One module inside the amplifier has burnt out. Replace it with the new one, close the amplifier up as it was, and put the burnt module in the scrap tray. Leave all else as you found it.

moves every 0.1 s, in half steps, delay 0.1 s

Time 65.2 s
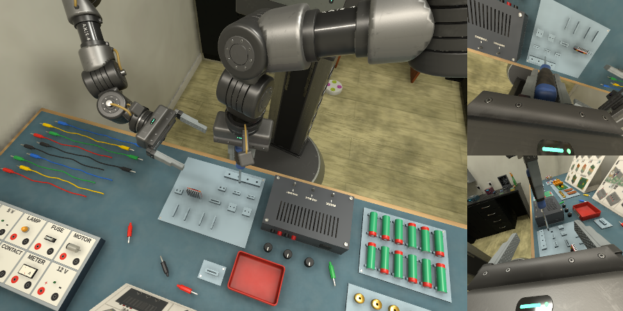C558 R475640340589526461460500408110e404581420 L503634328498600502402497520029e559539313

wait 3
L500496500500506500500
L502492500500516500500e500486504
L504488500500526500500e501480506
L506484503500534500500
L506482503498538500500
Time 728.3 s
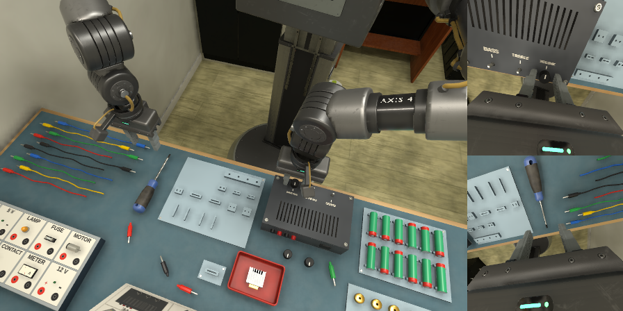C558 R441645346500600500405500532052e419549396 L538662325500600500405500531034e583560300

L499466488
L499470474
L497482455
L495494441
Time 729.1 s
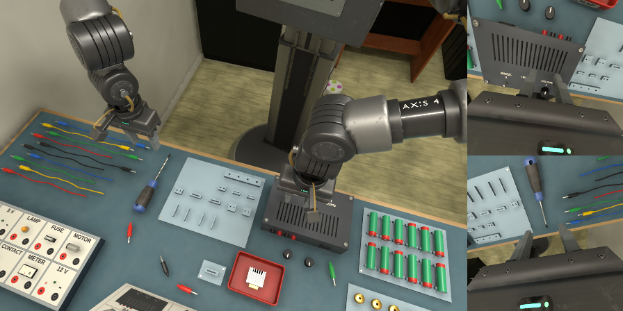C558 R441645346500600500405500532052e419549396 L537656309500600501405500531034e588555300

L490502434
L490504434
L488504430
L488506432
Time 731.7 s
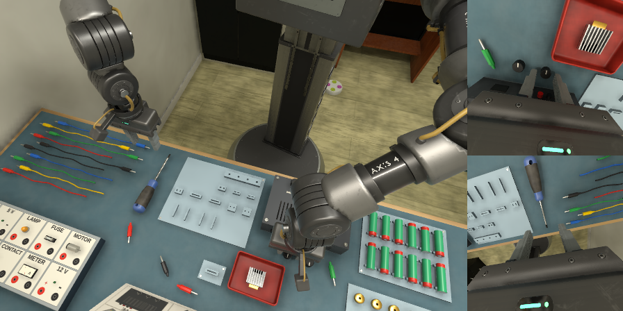C558 R441645346500600500405500532052e419549396 L532675284500600500405500531034e580570302

L500516500
L500512502
L500510502
hold
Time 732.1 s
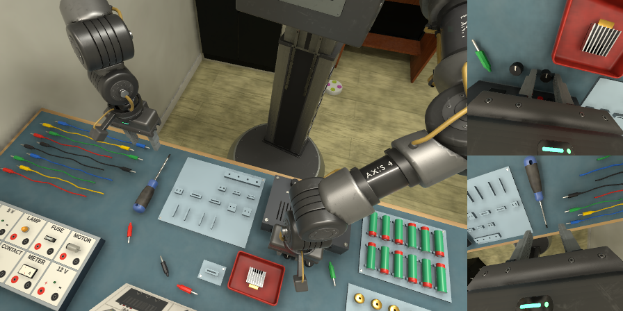C558 R441645346500600500405500532052e419549396 L532679284500600500405500531034e579573302

hold
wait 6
L500500500500500500496
hold
L498500500500500500466
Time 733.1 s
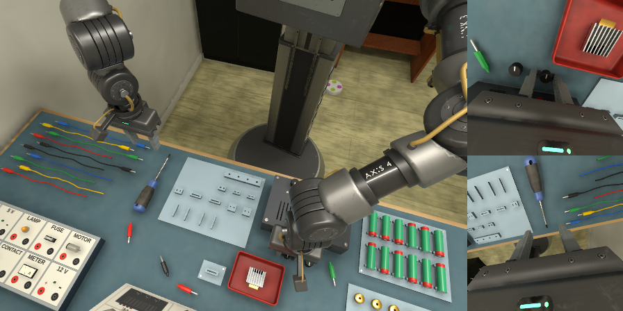C558 R441645346500600500405500532052e419549396 L532679284500600500405500531033e579573302

hold
hold
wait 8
L500488500
L500474502
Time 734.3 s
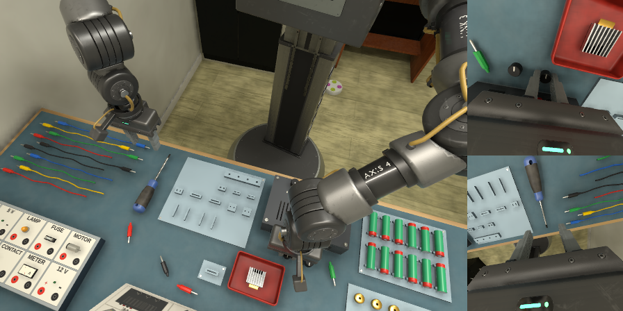C558 R441645346500600500405500532052e419549396 L532679284500600500405500531021e579573302

L498452502
L498440502
L500436500
L502438500
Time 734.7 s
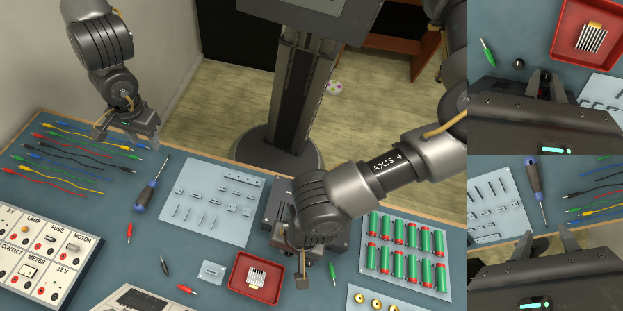C558 R441645346500600500405500532052e419549396 L532672284499600500405500531021e581568301

L503442504
L505446511
L511462524
L518474534
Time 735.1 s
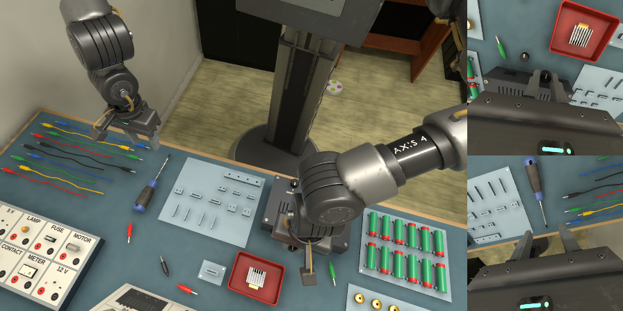C558 R441645346500600500405500532052e419549396 L532660285499600500405500531021e584560300

L525488545
L528494552
L529500558
L527502560
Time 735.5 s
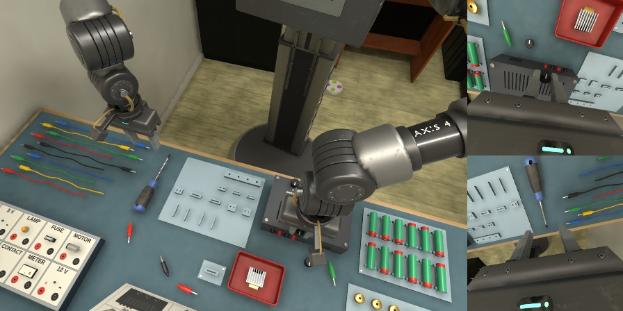C558 R441645346500600500405500532052e419549396 L537657293500600500405500531021e590557299

L527500562
L527498562
L529496562e516494502
L529498562
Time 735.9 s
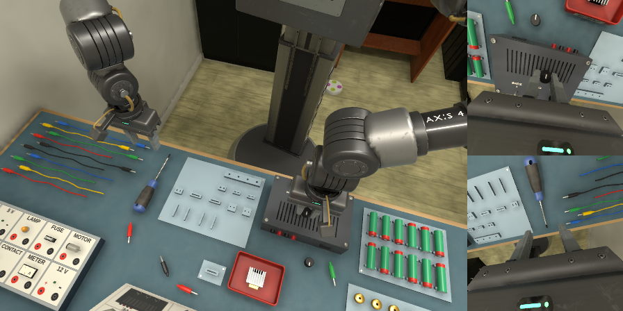C558 R441645346500600500405500532052e419549396 L542657303500600500405500531021e595558299

L529502562
L525500557
L524506549
L518508538
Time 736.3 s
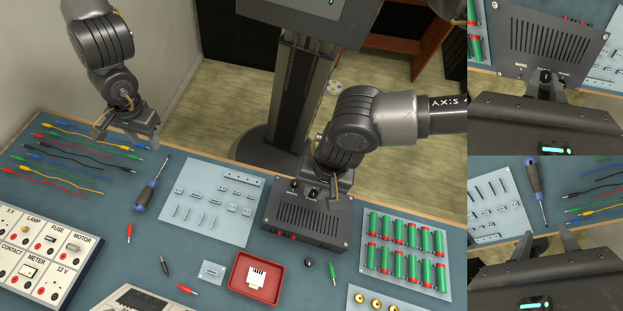C558 R441645346500600500405500532052e419550397 L548656317499600500405500531021e598557299

L509512523
L503514510
L502512504
hold
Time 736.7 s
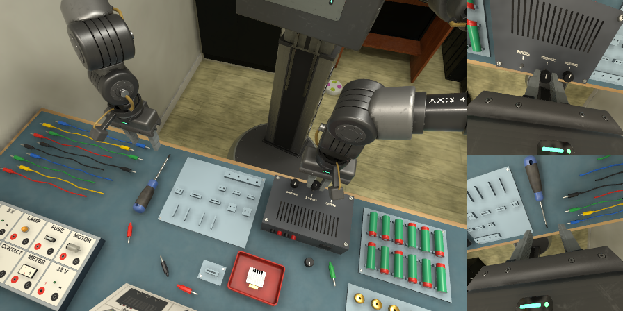C558 R441645346500600500405500532052e419550397 L551658322500600500405500531021e598559299

hold
hold
hold
hold
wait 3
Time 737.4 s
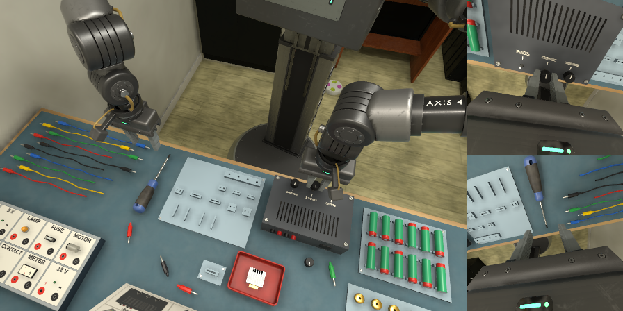C558 R441645346500600500405500532052e419550397 L551659322500600500405500531021e598560299

L500500498
L498500496
L498502496
L498502496
hold
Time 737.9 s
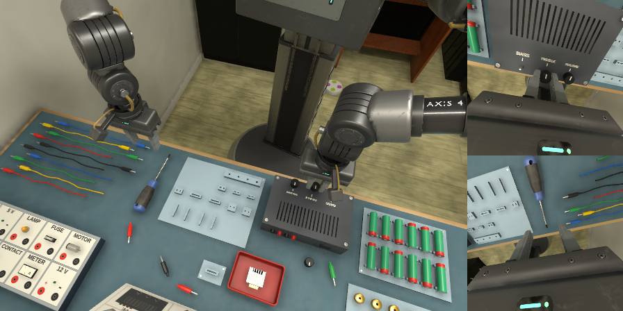C558 R441645346500600500405500532052e419550397 L550660322500600500405500531021e598560299

hold
hold
hold
hold
hold
hold
hold
L500500502
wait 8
L500500502
hold
hold
L500502500
L500504500
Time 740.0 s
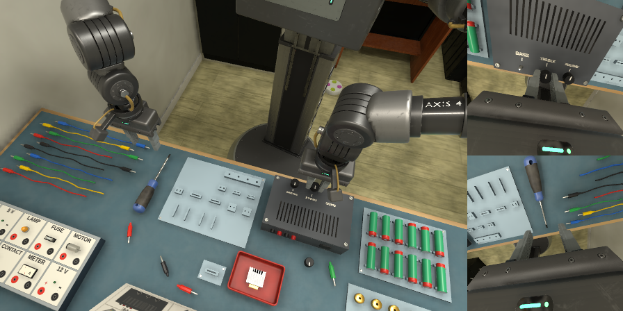C558 R441645346500600500405500532052e419550397 L550660322500600500405500531021e598561299

L500506500
L500506502
hold
L500502502
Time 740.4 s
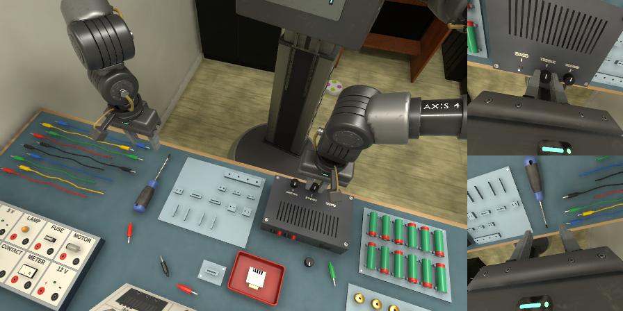C558 R441645346500600500405500532052e419550397 L550661322500600500405500531021e598561299

hold
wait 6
L500504500
L500506500
L500508500
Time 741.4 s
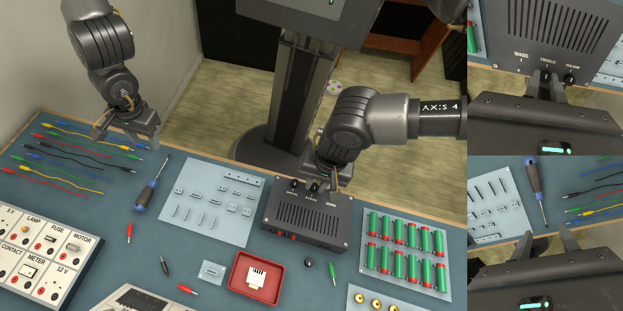C558 R441645346500600500405500532052e419550397 L550661322500600500405500531021e598562299

L500508498
L500506498
L500504498
L500504498
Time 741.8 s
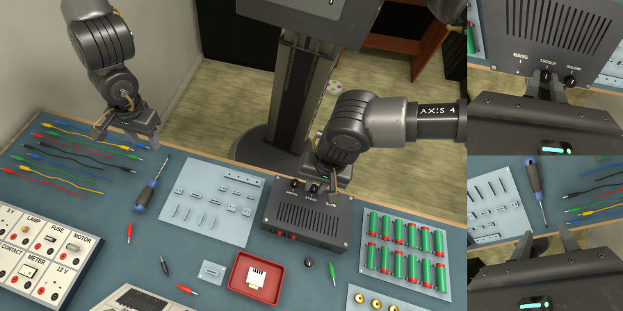C558 R441645346500600500405500532052e419550397 L550663322500600500405500531021e598563299

L500506498
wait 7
L500502498
L500500498
L498498498
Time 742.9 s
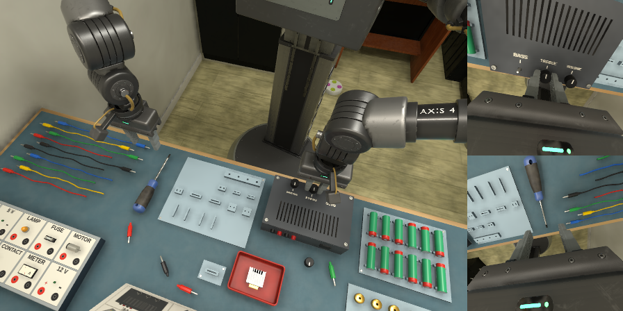C558 R441645346500600500405500532052e419550397 L550663322500600500405500531021e598563299

L498496498
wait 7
L498494498500500500514
L498494498500500500513
hold
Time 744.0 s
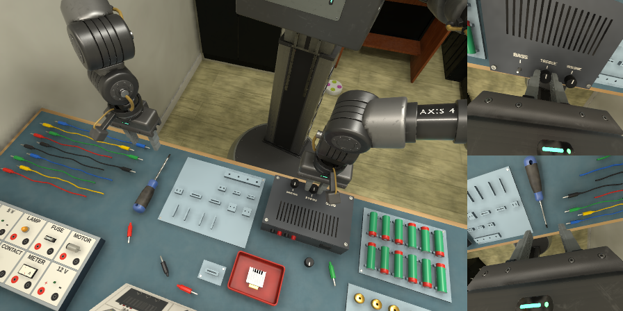C558 R441645346500600500405500532052e419550397 L550663322500600500405500531021e598563299

hold
hold
hold
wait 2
L500488500
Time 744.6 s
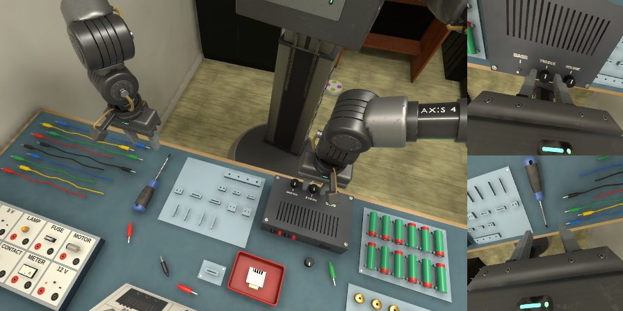C558 R441645346500600500405500532052e419550397 L550662322500600500405500531034e598563299

L500474498
L499464488
L497464473e510466501
L495478455e510474501
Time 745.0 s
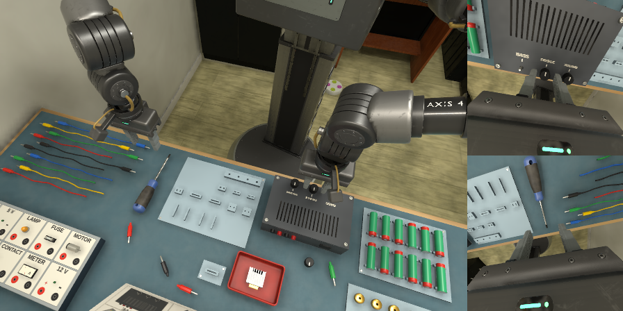C558 R441645346500600500405500532052e419550397 L550659321500600500405500531034e599560299

L495492441
L494502433
L492502429
L492502429
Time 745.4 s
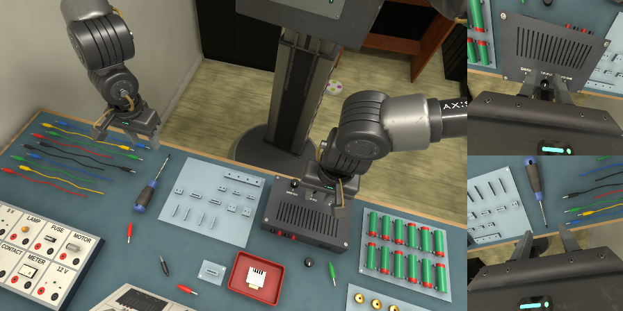C558 R441645346500600500405500532052e419550397 L549656310500600500405500531034e601556299

L493502427
L492502429
L490502432
L490502432
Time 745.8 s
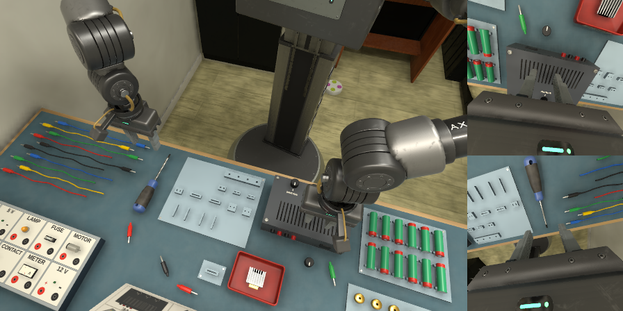C558 R441645346500600500405500532052e419550397 L547656296500600501405500531034e600557299

L490504434
L493514441
L496528451
L500546470e478522499
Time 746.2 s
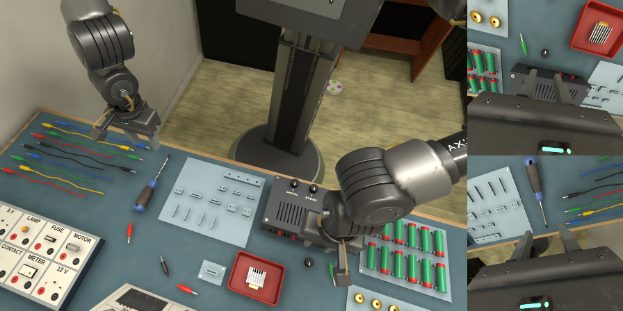C558 R441645346500600500405500532052e419550397 L545657283500600501405500531034e596558299

L502558486e484534500
L502556498e490536501
L504552502
L502538500
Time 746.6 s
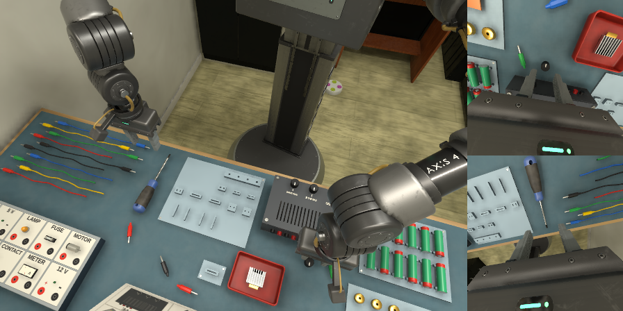C558 R441645346500600500405500532052e419550397 L545668279500600501405500531034e593565299

L502528500
L498514500
hold
hold
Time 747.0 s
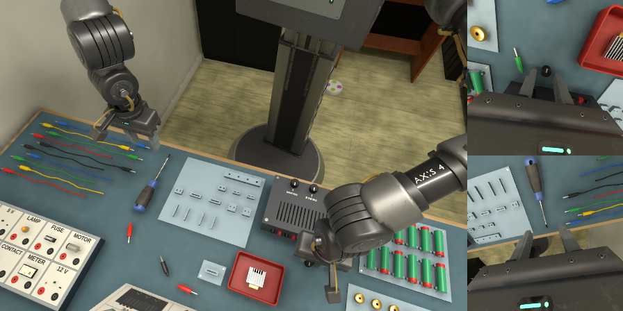C558 R441645346500600500405500532052e419550397 L545674279500600500405500531034e592569299

L500500502
hold
hold
hold
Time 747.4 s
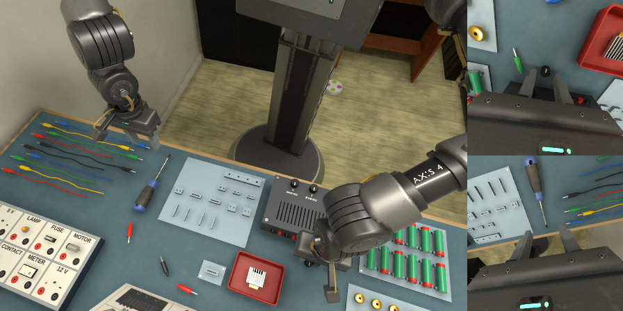C558 R441645346500600500405500532052e419550397 L545674279500600500405500531034e592569299

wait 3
L500502500
L500506500
L498512500
L498516500
L498520500
